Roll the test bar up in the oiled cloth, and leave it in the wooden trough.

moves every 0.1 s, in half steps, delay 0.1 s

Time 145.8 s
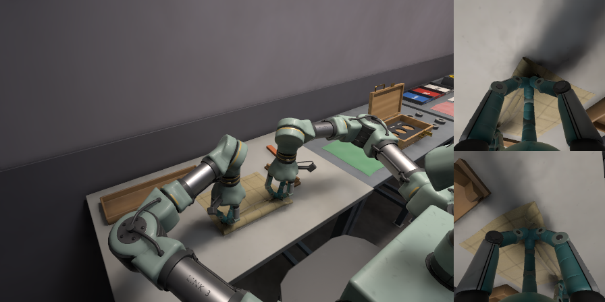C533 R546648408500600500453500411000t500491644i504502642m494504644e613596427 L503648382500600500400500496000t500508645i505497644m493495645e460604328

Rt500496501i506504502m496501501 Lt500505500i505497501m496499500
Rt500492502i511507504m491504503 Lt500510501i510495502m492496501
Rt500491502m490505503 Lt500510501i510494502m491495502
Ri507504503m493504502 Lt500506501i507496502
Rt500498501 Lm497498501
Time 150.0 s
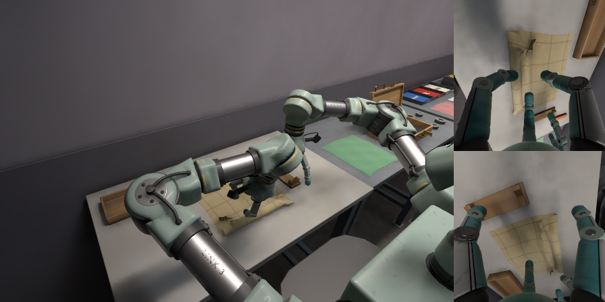C533 R553633423500600499475499403142t500417646i571541647m429541646e622584426 L516633385476591533415464538044t500530646i526485647m474485646e468586334

R508496521500486500500 L517500500515520521500
R508496521501486502500 L518502501514518522500
R509496523501486502500 L520502503515516524500
R508496524501486502500 L521502502513514525500e532464521
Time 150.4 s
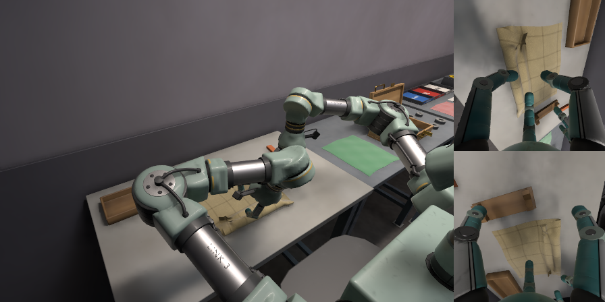C533 R554633427500600499482499402142t500417646i571541647m429541646e624584426 L519634386469585543425450544044t500530646i526485647m474485646e471583336

R508498524502486499500 L522502504515514524500e540452521
R505498524502486499500 L522502504515514524500e546446519
R505498521502486499500 L521504502515514524500e547448518
R505498521500488500500 L518506501513514525500e552450517
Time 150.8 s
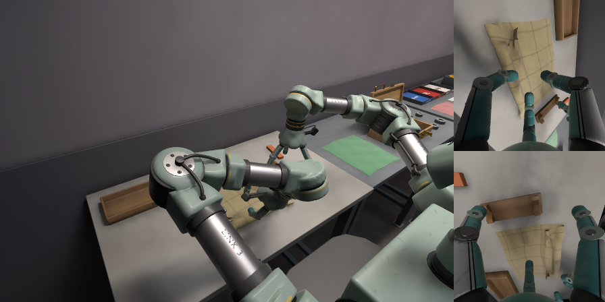C533 R555633432500600500491500400142t500417646i571541647m429541646e625583426 L523634387462576553437437545044t500530646i526485647m474485646e478576340

R505496521500488500500 L516506501512514523500e555452517
R504498519500488500500 L516506501512514523500e557452518
R502498520500488500500 L514506499512512521500e561456515
R501500519500488500500 L514508499512512521500e563460516
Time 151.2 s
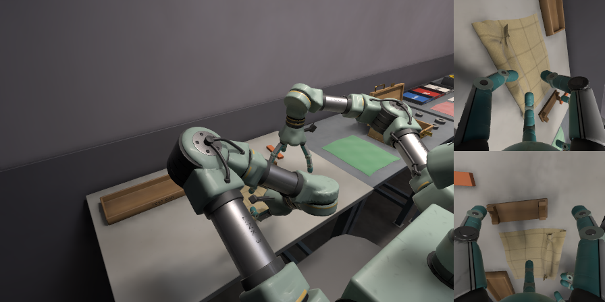C533 R556633435500600500498500400142t500417646i571541647m429541646e625582426 L525635388456566561450425544044t500530646i526485647m474485646e488567343

R503498518500490500500 L513510501511512519500e562468517
R502496516500490500500 L510508500510512517500
R502496516502492499500 L509506499509510516500e556480516
R501496514503492500500 L509506499509508516500
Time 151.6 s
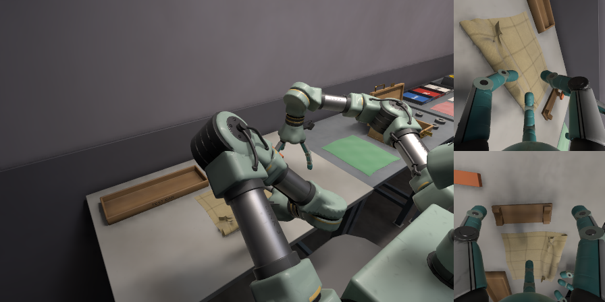C533 R557633439500600499504499400142t500417646i571541647m429541646e625582426 L527637389454556569462418542044t500530646i526485647m474485646e499560346

R501498512503492500500 L507506500509508516500e561482513
R503498510501492502500 L506508498508508514500e560484511
R503498510500492500500 L504506499507508513500e561480505
R501496509 L503504498505506511500e555480504
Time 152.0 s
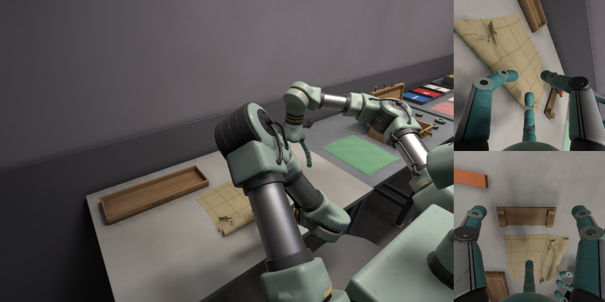C533 R557633442500600500509500400142t500417646i571541647m429541646e625582426 L529638390453549573472413540044t500530646i526485647m474485646e509557349

hold
hold
R499496498
L499498498
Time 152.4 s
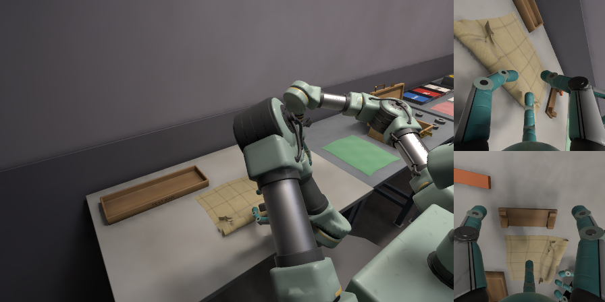C533 R557633443500600500511500401142t500417646i571541647m429541646e625582425 L529639390452546575476411539044t500530646i526485647m474485646e517554349

hold
hold
L500500497e503500500
L500504497
L498508497e511502505
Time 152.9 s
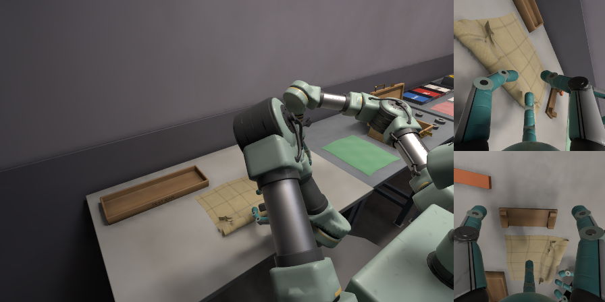C533 R557633443500600500511500401142t500417646i571541647m429541646e625582425 L529639390452546575476411539044t500530646i526485647m474485646e517554349

L498510497
L498510497e515502507
L500510497
L499510496e516502505
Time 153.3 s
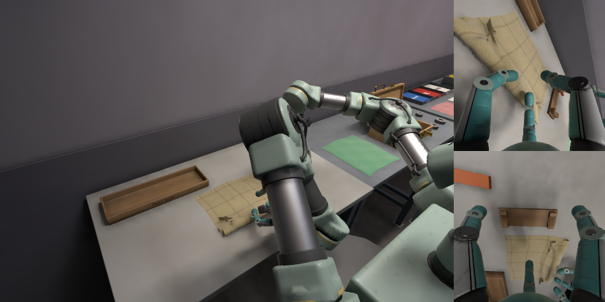C533 R557633443500600500511500401142t500417646i571541647m429541646e625582425 L529641390452546575476411539044t500530646i526485647m474485646e519555350

L499510496
L499508496e512504503
L499508496
L500508497e512504503
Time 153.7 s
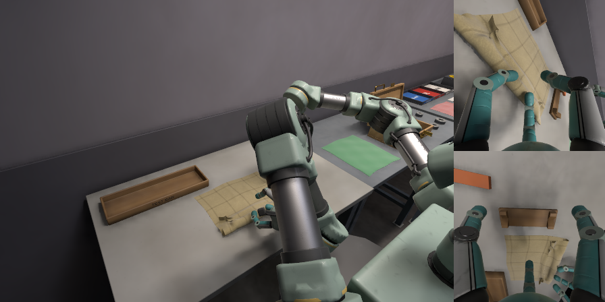C533 R557633443500600500511500401142t500417646i571541647m429541646e625582425 L529643390452546575476411539044t500530646i526485647m474485646e522555351

L499506498
hold
hold
hold
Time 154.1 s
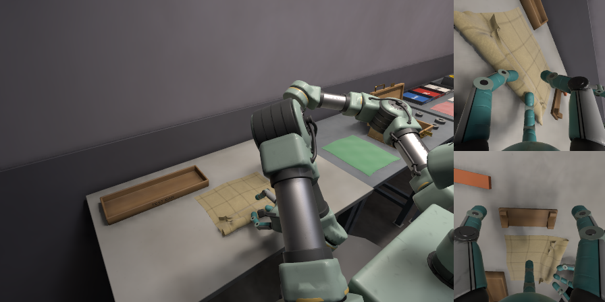C533 R557633443500600500511500401142t500417646i571541647m429541646e625582425 L529644390452546575476411539044t500530646i526485647m474485646e525555351

hold
hold
L498500497
hold
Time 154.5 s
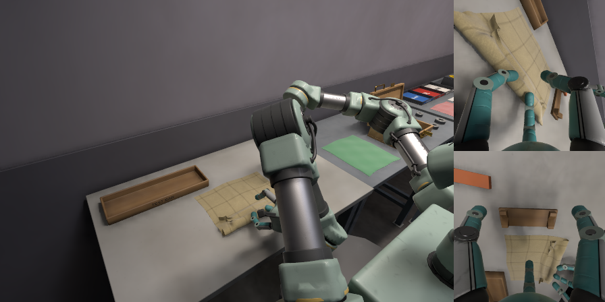C533 R557633443500600500511500401142t500417646i571541647m429541646e625582425 L529644390452546575476411539044t500530646i526485647m474485646e524555351

hold
L499498496m499499501
hold
Li501499500
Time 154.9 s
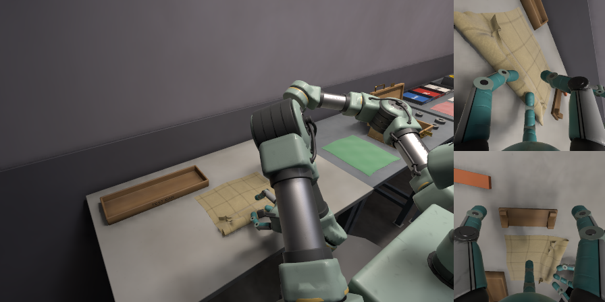C533 R557633443500600500511500401142t500417646i571541647m429541646e625582425 L528644390452546575476411539044t500530646i526485646m474486647e524555351

hold
L499496498m500498500
L498494501
L497492502
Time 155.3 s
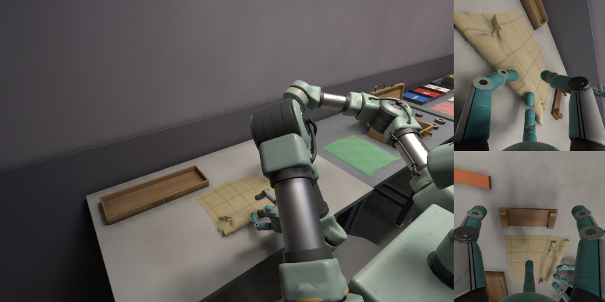C533 R557633443500600500511500401142t500417646i571541647m429541646e625582425 L528644390452546575476411539044t500530646i527485646m474486647e524555351

L496492505m500498500
L496494505m500499500
L496498505m500501500e497500500
L497500502
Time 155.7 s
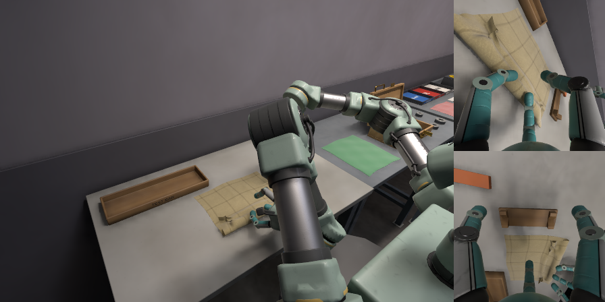C533 R557633443500600500511500401142t500417646i571541647m429541646e625582425 L528644391452546575476411539045t500530646i527485646m474484647e523555351

L497502500
L496502501
L495502504
L493500507i499500500
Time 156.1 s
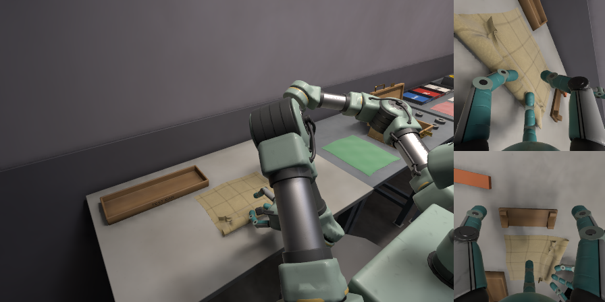C533 R557633443500600500511500401142t500417646i571541647m429541646e625582425 L527644392452546575476411539044t500530646i527485646m474486647e524555351

L491500509e494502499
L490500510m501498500
L490500510i500498501
L490500510m501497500e494500499
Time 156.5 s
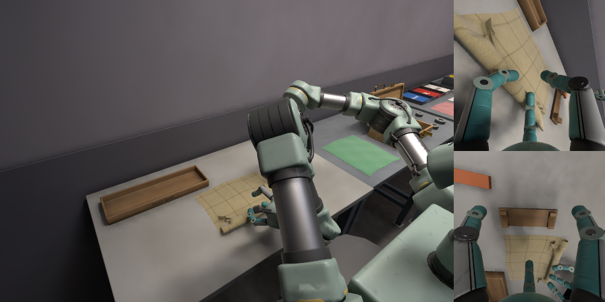C533 R557633443500600500511500401142t500417646i571541647m429541646e625582425 L526644393452546575476411539043t500530646i526487646m474487646e523555351

L490500510i500497501
L490502510m500497500
L488502511m500496500e494504502
L489502513i501496500
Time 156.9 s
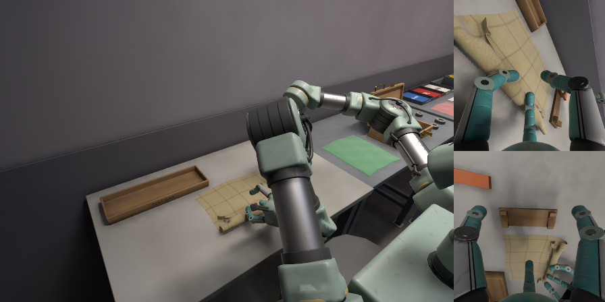C533 R557633443500600500511500401142t500417646i571541647m429541646e625582425 L524644396452546575476411539042t500530646i525486647m474486646e522554350

L491502514
L492502513i502496500m500495501
L492502516i502495501
L491504514
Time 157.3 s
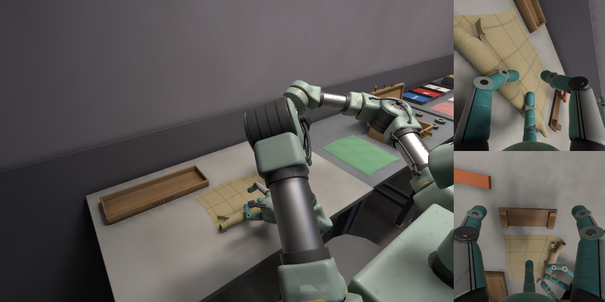C533 R557633443500600500511500401142t500417646i571541647m429541646e625582425 L523644398452546575476411539042t500530646i526486646m475487646e521554350

L491504514m499494501
L489506513
L491508514e498510504
L489508513i501494500m498493501
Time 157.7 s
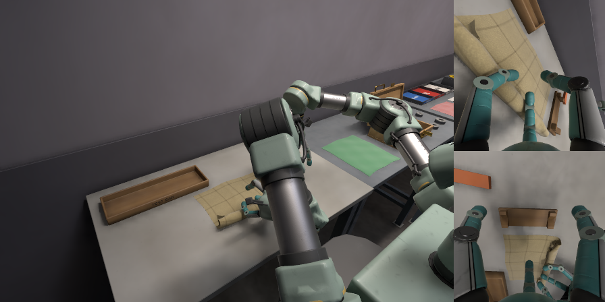C533 R557633443500600500511500401142t500417646i571541647m429541646e625582425 L521644401452546575475411539042t500530646i526487647m475487646e518554350

L491508511
L491508509i501492501m498492502
hold
L496506501i501491501m498492501
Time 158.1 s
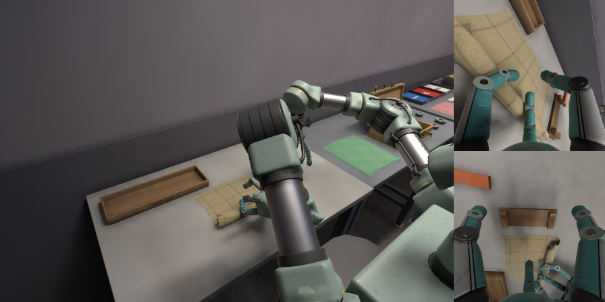C533 R557633443500600500511500401142t500417646i571541647m429541646e625582425 L520645403452546575475411539043t500530646i526487646m474486647e518555350

Li501491501
hold
Li502491501m499492500
hold
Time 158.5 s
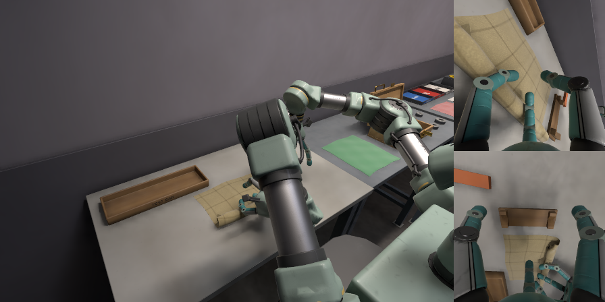C533 R557633443500600500511500401142t500417646i571541647m429541646e625582425 L520644403452546575475411539044t500530646i526486646m474485647e517555349

L497506502i502491501e506508508
L493506507i502491501
L489508513i502491501
L486508515
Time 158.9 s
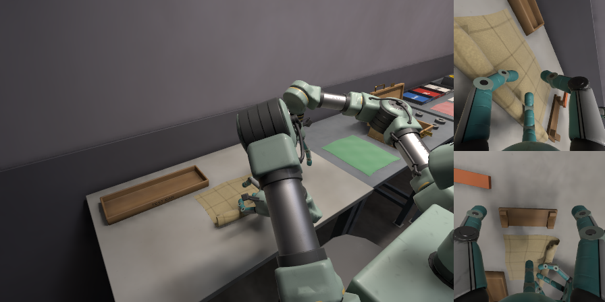C533 R557633443500600500511500401142t500417646i571541647m429541646e625582425 L519644404452546575475411539044t500530646i526485647m474484647e517554349

L487508517m499494500
L487508517m499495500
L489508515
L489508515m500497500e497514507
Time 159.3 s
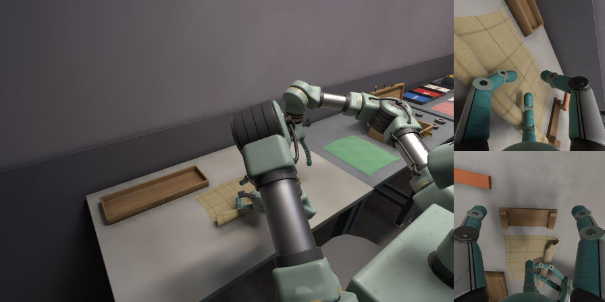C533 R557633443500600500511500401142t500417646i571541647m429541646e625582425 L517645408452546575475411539046t500530646i526483647m473482647e515555350

L489508515i502495500
L487508517i501496500m500498500
L487506517i501497500
L488506514m500499500
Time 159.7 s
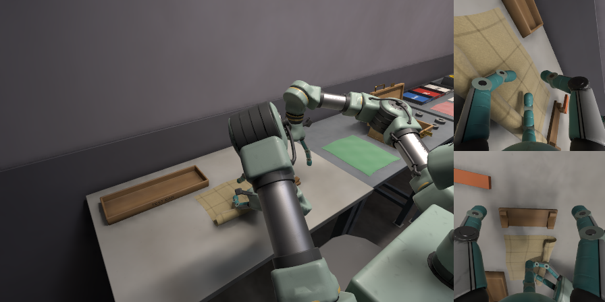C533 R557633443500600500511500401142t500417646i571541647m429541646e625582425 L515646411453546575475411539047t500530646i527482647m473482647e514556350

L488504514i500498500
L487504512i500499499m501500500
L486504515
L489504515i500500499m501500500
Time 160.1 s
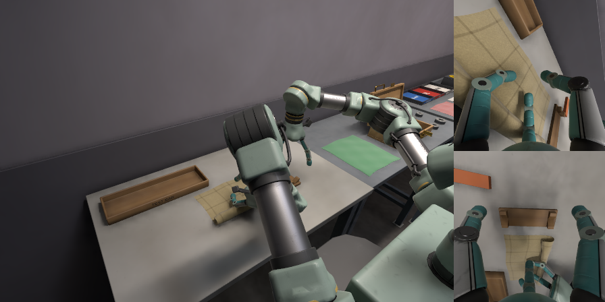C533 R557633443500600500511500401142t500417646i571541647m429541646e625582425 L513646414452546575475411539047t500530646i527482647m473483647e512557350

L491502511i500501500m501501500
hold
hold
Lm500501500
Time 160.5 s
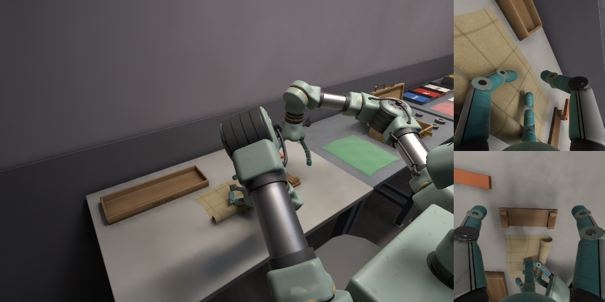C533 R557633443500600500511500401142t500417646i571541647m429541646e625582425 L512647416452546575476411539045t500530646i527484646m474484647e511559350

Li500501500
hold
hold
Li499500500
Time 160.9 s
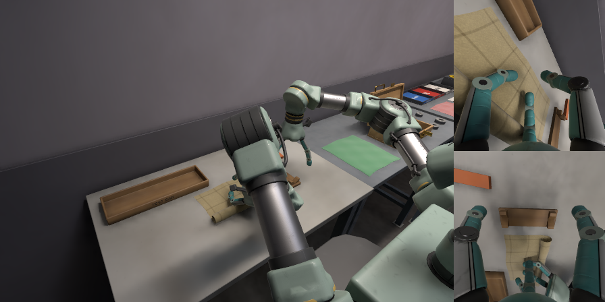C533 R557633443500600500511500401142t500417646i571541647m429541646e625582425 L512647416452546575476411539044t500530646i527485646m474485647e511559350

L500498497i499500501
hold
hold
hold
hold
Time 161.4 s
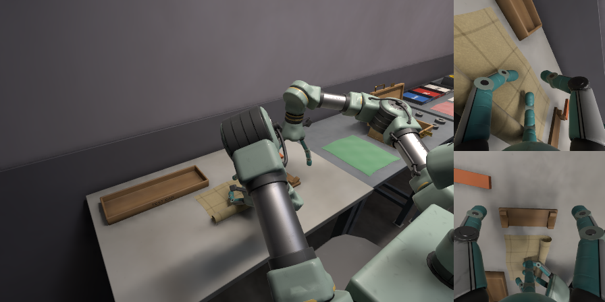C533 R557633443500600500511500401142t500417646i571541647m429541646e625582425 L512647416452546575476411539044t500530646i526485647m474485647e511559350

hold
Li500500499m500499500
hold
hold
hold
hold
Li501500500
Lm500498500
Li501499500
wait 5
Lm499500500
hold
hold
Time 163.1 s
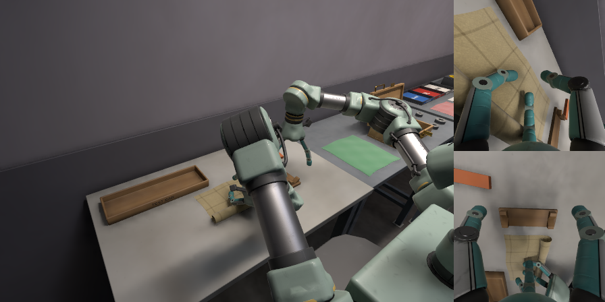C533 R557633443500600500511500401142t500417646i571541647m429541646e625582425 L512647416452546575476411539045t500530646i527485646m474485647e511559350

Li500500501
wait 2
L502492496i499500500
L504486495m500499500
L506480491e486498495
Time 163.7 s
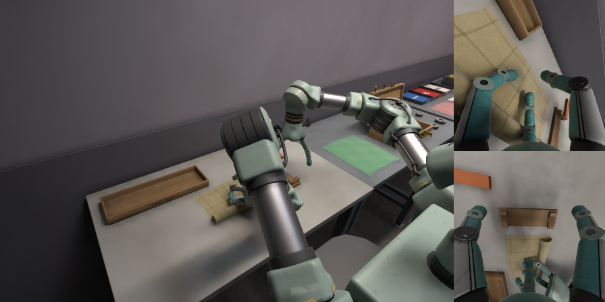C533 R557633443500600500511500401142t500417646i571541647m429541646e625582425 L512647416452546575476411539045t500530646i527485647m473485647e511559350

L506478488
L507480485
L507480483m500501500
L509484479
